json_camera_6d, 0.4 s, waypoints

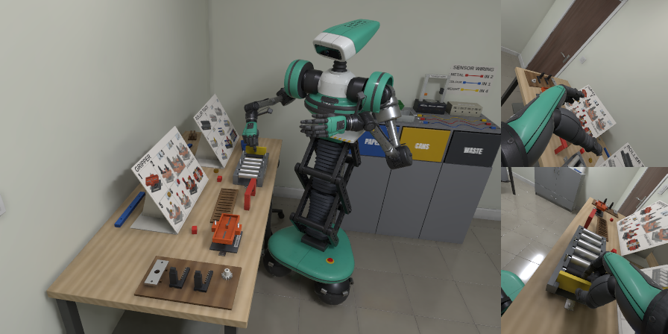R 29 -99 1836, 17 91 37, -24 41 -88, 11, tips 16 28 124, 16 65 125, 7 43 70, -10 41 62, -22 40 56. L 226 -182 1346, -86 -16 48, 50 -37 78, 96, tips 15 12 123, 21 -106 124, 4 -106 125, -13 -107 122, -28 -104 102. Base. Camera 1686, 3 -88 -47
{"right": {"position": [0.029, -0.099, 1.836], "rotation": [0.955, -0.064, -0.289, -0.239, 0.408, -0.881], "gripper": 0.011, "thumb": [0.016, 0.028, 0.124], "index": [0.016, 0.065, 0.125], "middle": [0.007, 0.043, 0.070], "ring": [-0.010, 0.041, 0.062], "little": [-0.022, 0.040, 0.056]}, "left": {"position": [0.226, -0.182, 1.346], "rotation": [-0.048, -0.915, -0.400, 0.502, -0.369, 0.782], "gripper": 0.096, "thumb": [0.015, 0.012, 0.123], "index": [0.021, -0.106, 0.124], "middle": [0.004, -0.106, 0.125], "ring": [-0.013, -0.107, 0.122], "little": [-0.028, -0.104, 0.102]}, "base": [0.000, 0.000, 0.000]}

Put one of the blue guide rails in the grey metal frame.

{"right": {"position": [0.007, -0.134, 1.812], "rotation": [0.951, -0.110, -0.287, -0.220, 0.411, -0.885], "gripper": 0.017, "thumb": [0.015, 0.023, 0.124], "index": [0.015, 0.071, 0.125], "middle": [0.007, 0.043, 0.074], "ring": [-0.010, 0.041, 0.065], "little": [-0.022, 0.040, 0.058]}, "left": {"position": [0.226, -0.182, 1.346], "rotation": [-0.048, -0.915, -0.400, 0.502, -0.369, 0.782], "gripper": 0.096, "thumb": [0.015, 0.012, 0.123], "index": [0.021, -0.106, 0.124], "middle": [0.004, -0.106, 0.125], "ring": [-0.013, -0.107, 0.122], "little": [-0.028, -0.104, 0.102]}, "base": [0.000, 0.000, 0.000]}
